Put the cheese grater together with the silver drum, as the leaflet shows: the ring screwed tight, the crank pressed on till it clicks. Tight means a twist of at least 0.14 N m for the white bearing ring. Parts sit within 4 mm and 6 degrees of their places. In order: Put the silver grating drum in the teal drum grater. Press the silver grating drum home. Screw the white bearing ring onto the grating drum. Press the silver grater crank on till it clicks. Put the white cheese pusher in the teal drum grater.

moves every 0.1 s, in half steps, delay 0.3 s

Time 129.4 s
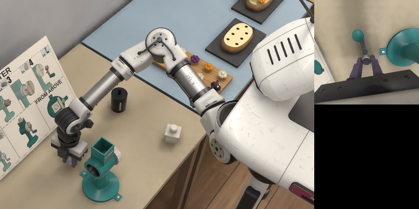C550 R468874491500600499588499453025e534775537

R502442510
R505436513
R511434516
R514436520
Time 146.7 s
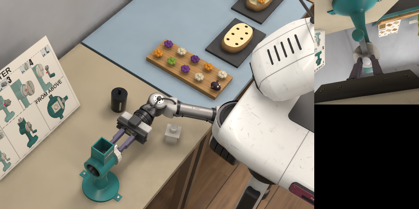C550 R503844486443500418582500443026e627851525

hold
hold
hold
hold
hold
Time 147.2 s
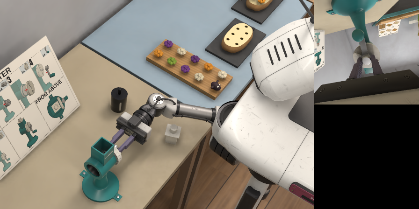C550 R503844486443500418582500443027e626851525

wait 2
R505500507e505504493
R511500514
R519500523
R521500526502500500500
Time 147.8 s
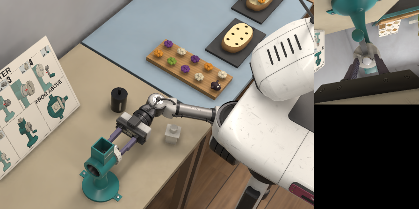C550 R503844486443500418582500443045e626851525

R519498523508498498500
R513492516513496495500
R515486513520494490500
R520484517526492487503
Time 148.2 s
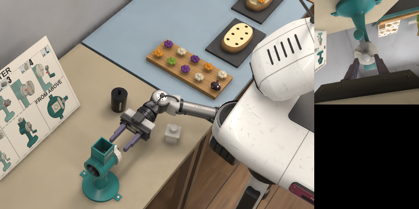C550 R506844491443501418582500443045e629850524

R526484519530490486500e508432543
R531484520530490486500e509432537
R535488522530490486500e514430530
R539490523530490486500e515426526
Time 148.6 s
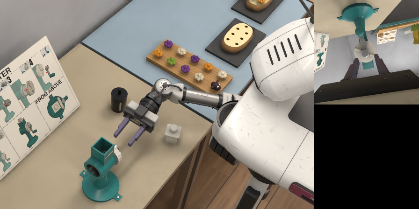C550 R510841494448517416585503447045e630841530

R544494526530490486500e518428519
R546496528532490486500e519430515
R548498527532490486500
R550502527530490486503
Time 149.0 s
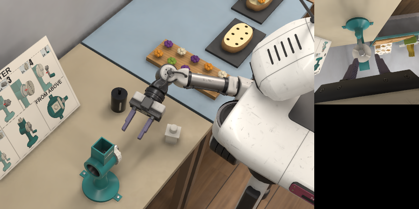C550 R517838499456540419589505454048e632826537

R553506530530490486500
R554508534530490486500
R554512534530490486500
R552516535530490486500
